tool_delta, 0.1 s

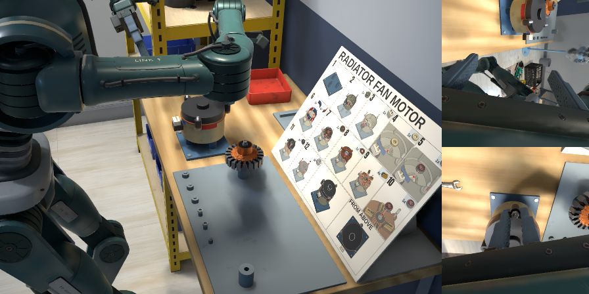R 20 585 1044, 0 100 0, 56 0 -83, 17. L -202 532 1204, 40 59 -70, -5 -75 -66, 110. Base. Camera 711, 0 57 82, 100 -1 0

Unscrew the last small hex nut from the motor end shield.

R500500500500500531500 B500500500
